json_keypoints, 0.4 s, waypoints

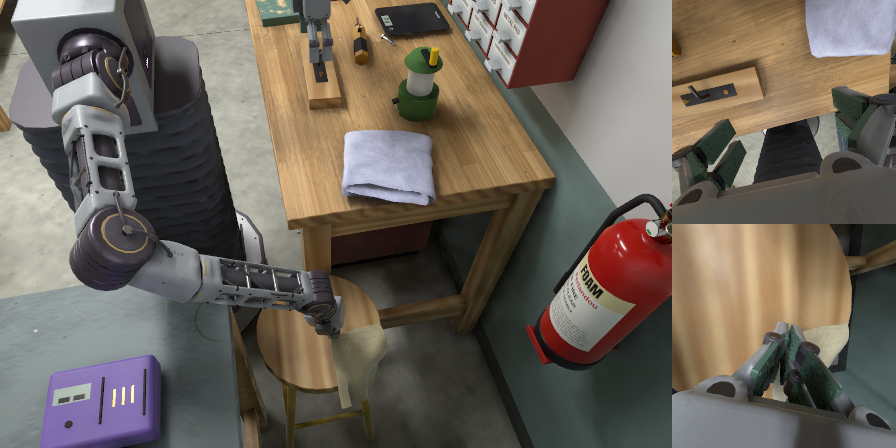R 443 -581 686, 20 10 -97, 93 -33 15, 3. L 500 -89 1140, 0 0 -100, 0 -100 0, 112. Camera 329 -1107 1798, 13 60 -79, 98 -21 1
{"right": {"points": [419.2, -593.5, 802.6, 432.4, -577.2, 683.9, 453.8, -585.0, 687.5]}, "left": {"points": [500.5, -89.5, 1259.7, 500.2, -155.1, 1139.5, 500.1, -23.1, 1139.8]}}

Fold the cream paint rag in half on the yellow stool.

{"right": {"points": [380.3, -544.3, 794.2, 380.9, -537.2, 673.7, 406.4, -541.0, 676.4]}, "left": {"points": [500.2, -89.2, 1259.7, 500.2, -155.1, 1139.6, 500.0, -23.1, 1139.8]}}
